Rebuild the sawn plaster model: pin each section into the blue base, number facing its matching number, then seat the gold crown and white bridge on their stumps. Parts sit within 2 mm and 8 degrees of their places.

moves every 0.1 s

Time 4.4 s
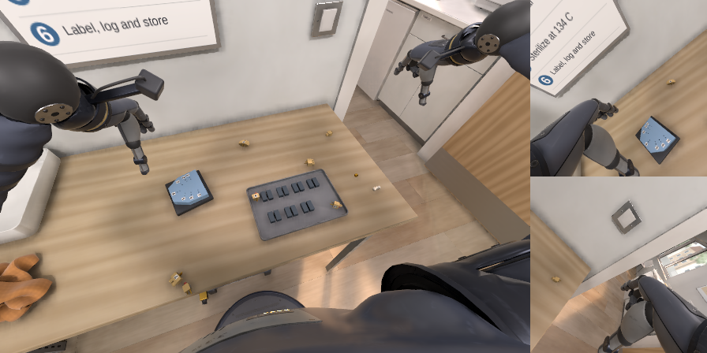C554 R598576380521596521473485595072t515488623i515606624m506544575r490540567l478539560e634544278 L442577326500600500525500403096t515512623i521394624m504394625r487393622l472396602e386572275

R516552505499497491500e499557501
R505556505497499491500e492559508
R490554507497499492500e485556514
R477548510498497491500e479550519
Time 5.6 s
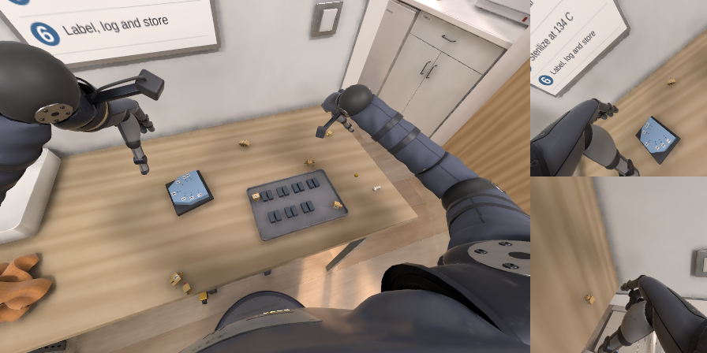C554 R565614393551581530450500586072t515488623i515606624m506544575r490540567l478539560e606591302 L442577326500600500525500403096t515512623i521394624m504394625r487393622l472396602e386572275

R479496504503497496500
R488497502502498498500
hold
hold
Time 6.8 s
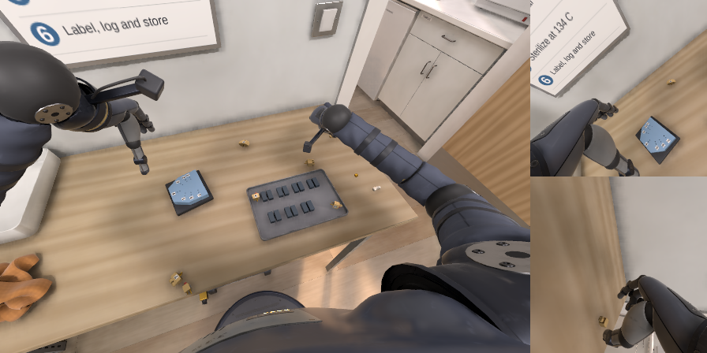C554 R558626394553578533447500585041t515508625i516583625m506544575r490540567l478539560e601597302 L442577326500600500525500403096t515512623i521394624m504394625r487393622l472396602e386572275

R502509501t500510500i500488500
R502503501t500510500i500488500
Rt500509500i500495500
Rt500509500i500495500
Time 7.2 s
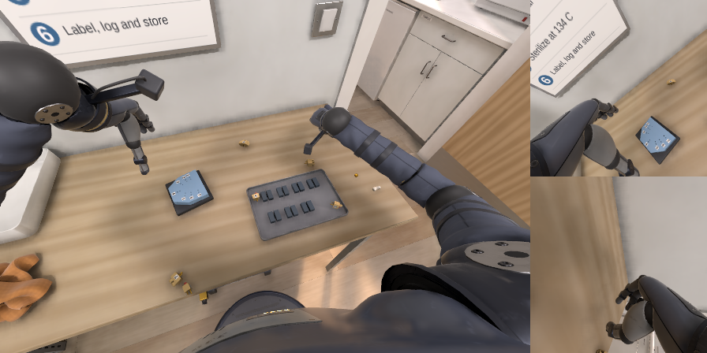C554 R559628395553578534447500585021t515521625i516571626m506544574r490540567l478539560e601598301 L442577326500600500525500403096t515512623i521394624m504394625r487393622l472396602e386572275

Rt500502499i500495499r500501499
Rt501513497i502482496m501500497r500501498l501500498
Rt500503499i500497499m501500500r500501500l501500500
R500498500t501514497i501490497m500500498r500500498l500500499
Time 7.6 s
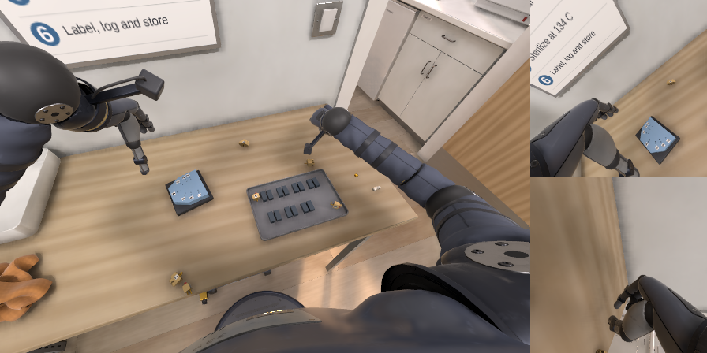C554 R559628395553578534447500585006t516530623i517559623m507544573r490540565l479539559e601598301 L442577326500600500525500403096t515512623i521394624m504394625r487393622l472396602e386572275

R499494500t499497501i498505502m500500501r500500501l500500501
R501490499t500505499i500495499m500500499r500500499l500500499
R506486496t499493502i498509502m500500502r500500501l500500501
R512486492
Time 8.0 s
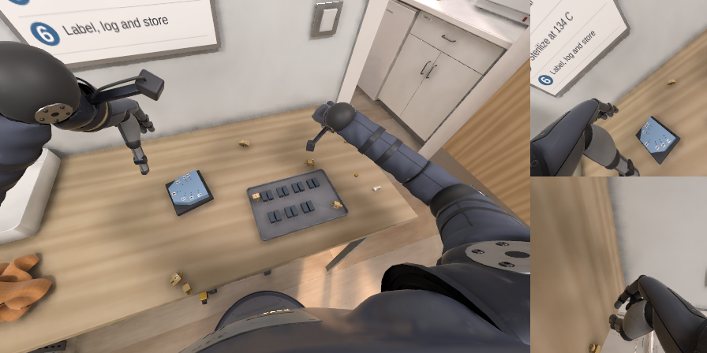C554 R560623394553578534447500585008t515531623i516562624m506544574r490540565l479539559e603596301 L442577326500600500525500403096t515512623i521394624m504394625r487393622l472396602e386572275

R519490487
R524497484
R526505485
R523510490
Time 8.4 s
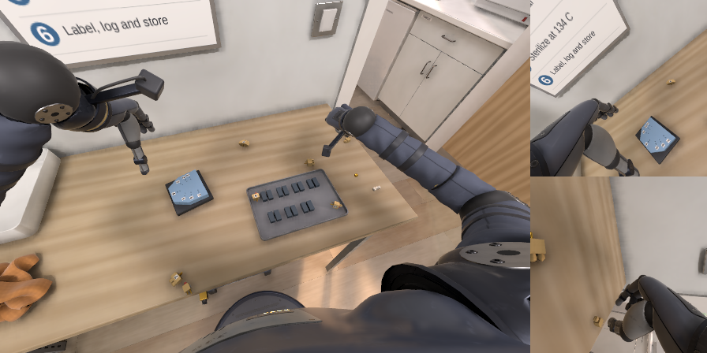C554 R570623387553578534447500585014t515527624i515567625m506544575r490540566l478539560e612592295 L442577326500600500525500403096t515512623i521394624m504394625r487393622l472396602e386572275

R516513496
R509512500e506496495
R505509501
R503505501
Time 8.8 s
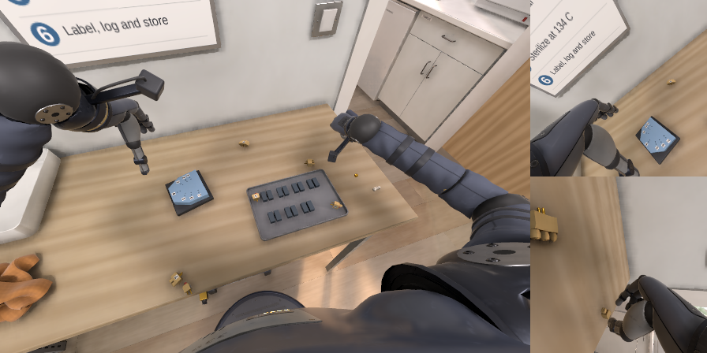C554 R575628387553578534447500585014t515527624i515567625m506544575r490540566l478539560e616590291 L442577326500600500525500403096t515512623i521394624m504394625r487393622l472396602e386572275

hold
hold
hold
R501503501
R504507502
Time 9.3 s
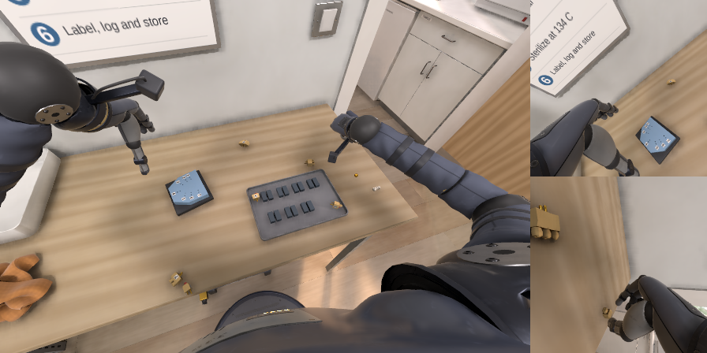C554 R575629387553578534447500585014t515527624i515567625m506544575r490540566l478539560e616590291 L442577326500600500525500403096t515512623i521394624m504394625r487393622l472396602e386572275

R507510503
R509511504
R506509504
R503506503
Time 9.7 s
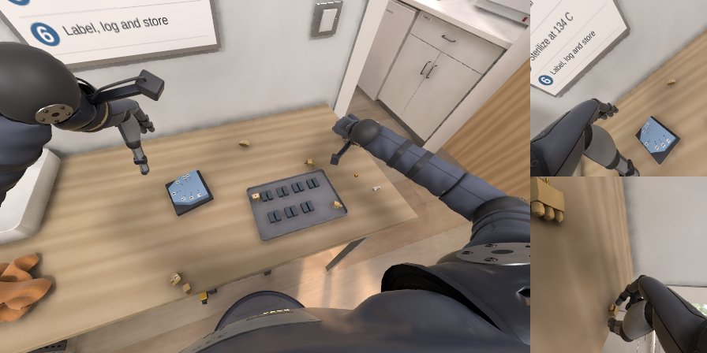C554 R578633389553578533447500585014t515527624i515567625m506544575r490540566l478539560e616591291 L442577326500600500525500403096t515512623i521394624m504394625r487393622l472396602e386572275

R501503501
hold
hold
hold
Rt501505500i501496500
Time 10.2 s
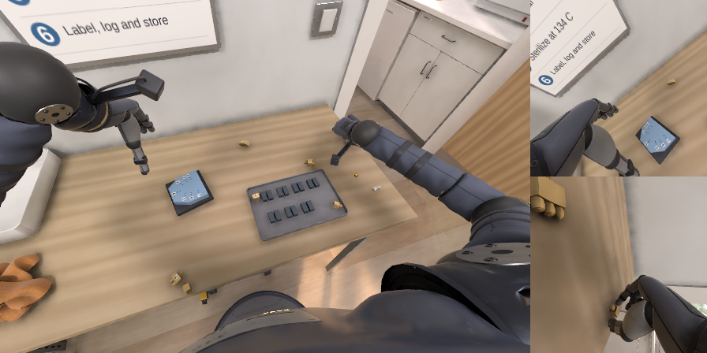C554 R578634389553578534447500585014t514527624i515567625m506544575r490540566l478539560e616591291 L442577326500600500525500403096t515512623i521394624m504394625r487393622l472396602e386572275

R500501500
Ri500495500
Rt500504500i500495500
Rt500504500i500495500
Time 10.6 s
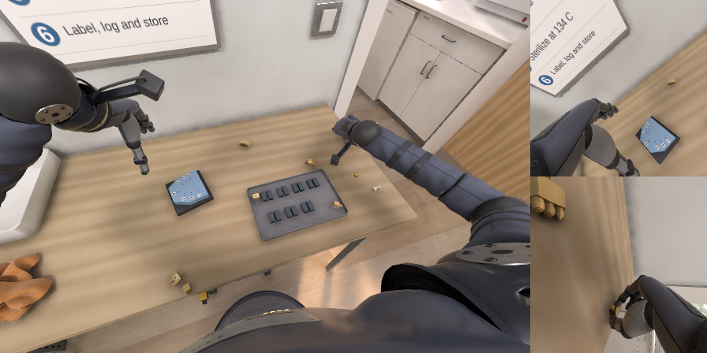C554 R578634389553578534447500585006t515532624i515563626m506544575r490540566l478539560e616591291 L442577326500600500525500403096t515512623i521394624m504394625r487393622l472396602e386572275

R500501500i501494500
Rt500504500i501493500
Rt500501500i500496499
R500500500t501506498i501493497m500500499r500500499l501500499
